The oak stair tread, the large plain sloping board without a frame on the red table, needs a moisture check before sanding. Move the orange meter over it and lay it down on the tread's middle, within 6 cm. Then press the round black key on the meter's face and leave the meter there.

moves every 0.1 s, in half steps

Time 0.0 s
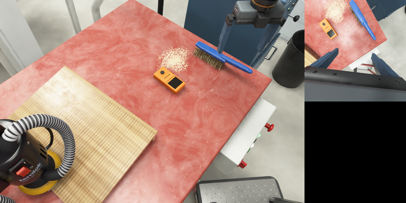C558 R579645394500600500600500508128e638555308

hold
R491506501502498501500
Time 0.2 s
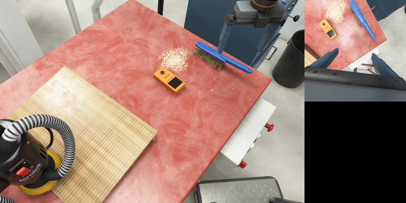C558 R579645394500600500600500508128e638555308

R478514502506494502497
R466520503509490504500
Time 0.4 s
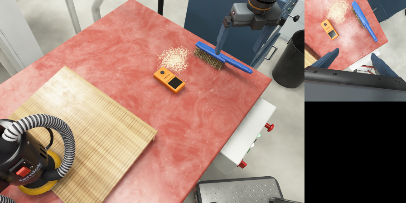C558 R576647394499600503599501511125e637555308

R459522505511488505500
R455526505512488507500
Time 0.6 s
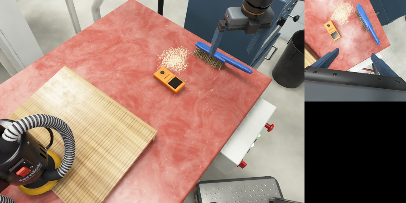C558 R571649395497600507599502515125e636555308

R453530504514486508497
R452532506516486509500
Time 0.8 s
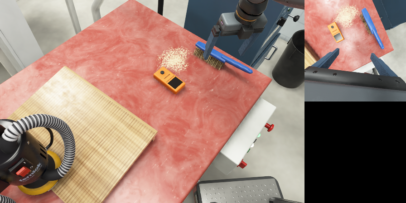C558 R566653395494599512598504521122e635555308

R449534507516484509500
R448534506517484507500
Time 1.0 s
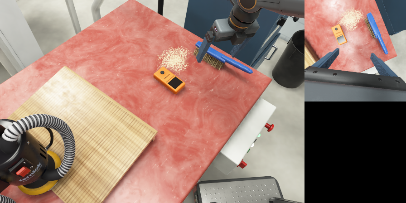C558 R561657396490598517596505527122e634556308

R448536506517482507496
R449538507518482510500
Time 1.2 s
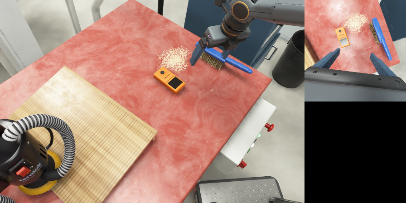C558 R555661397487596523594505534118e632556308

R451538508518482510500
R452538506518482510500
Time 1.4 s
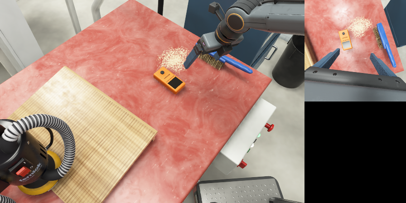C558 R549665398482594528591505540118e631556308

R454538507518482510497
R458538506518482510500
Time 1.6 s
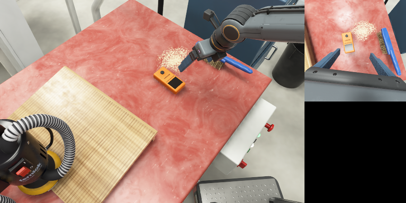C558 R544669398477592533588506547115e629557309

R460538507518482510500
R463536506518482510500
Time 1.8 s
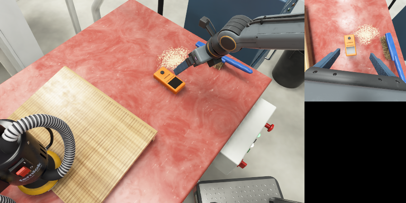C558 R540674399472589537585505553115e627558310

R467536506518484510497
R472534506516484509500
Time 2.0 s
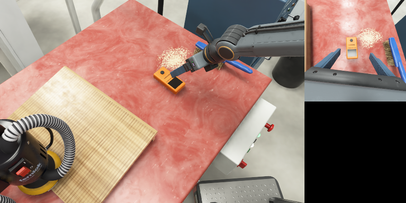C558 R537678400467585540581504559112e625558311

R474532506515484506500
R476528505515486506500
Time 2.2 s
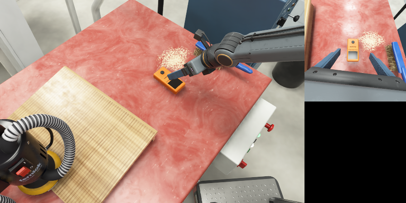C558 R534681401462582543577502563112e623559312

R477528503512488507497
R482522506512490507500
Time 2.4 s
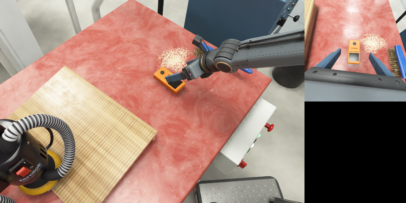C558 R531684401458579545574501567109e622560314

R487522505511490505500
R491514501506492502500
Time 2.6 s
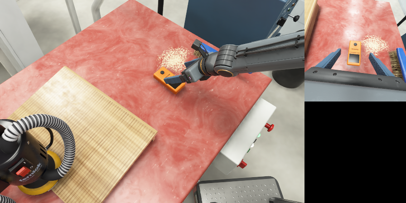C558 R530686401456577546572500570109e620561315

hold
R500500500
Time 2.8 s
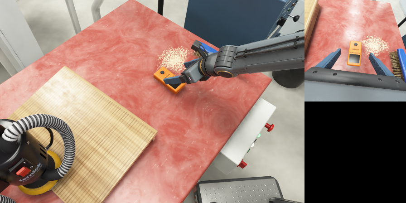C558 R530686401455577546571500570109e620561315

hold
R500500500500500500496
R499506502
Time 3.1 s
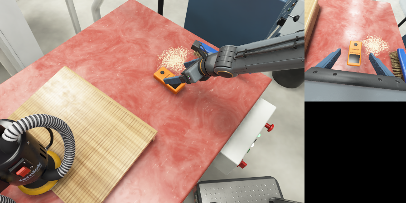C558 R530686401455577546571500570109e620562315

R496516505498500499493
R494526508497500497500
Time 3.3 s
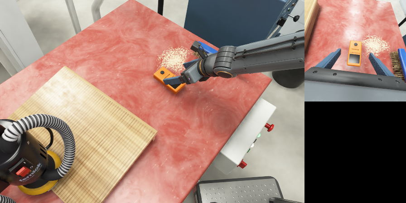C558 R529688402456577545571500570109e619562316

R492532510495498496489
R491534511493498495500
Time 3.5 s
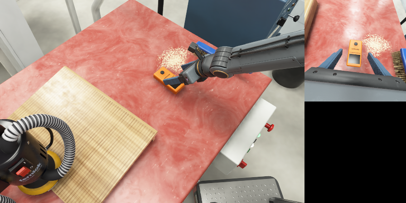C558 R529691403457579544571500570098e616564319

R491536511494498493496
R491534511494498493500
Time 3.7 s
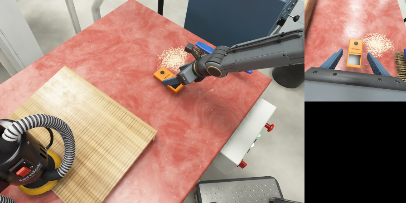C558 R528695404458581542571500571094e614566322

R494534510493498495497
R494532508493498495500
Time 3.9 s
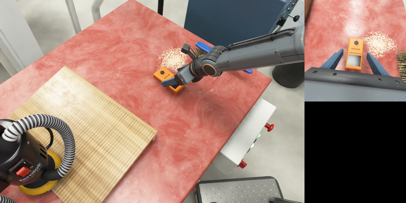C558 R527699405460583540570500571091e611568324

R496530505495498496496
R496524505497500497500
